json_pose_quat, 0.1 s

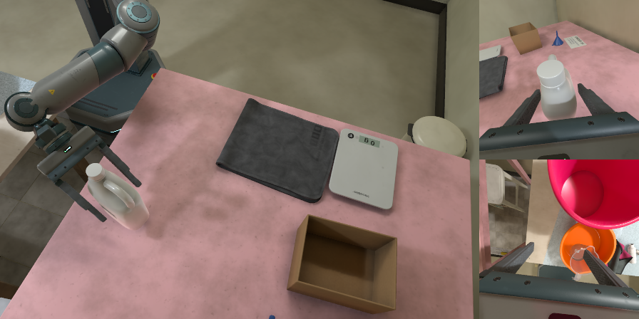R 673 74 236, 0 0 -100, 0 -100 0, 128. L 766 629 86, 25 77 -58, 95 -30 0, 96. Camera 963 944 795, -48 -11 -87, -32 95 6
{"right": {"position": [0.673, 0.074, 0.236], "rotation": [0.001, 1.000, 0.000, 0.002], "gripper": 0.128}, "left": {"position": [0.766, 0.629, 0.086], "rotation": [0.270, -0.719, -0.524, -0.367], "gripper": 0.096}}

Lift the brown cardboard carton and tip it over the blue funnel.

{"right": {"rotation": [0.001, 1.000, 0.000, 0.001]}, "left": {"rotation": [0.270, -0.720, -0.524, -0.367]}}
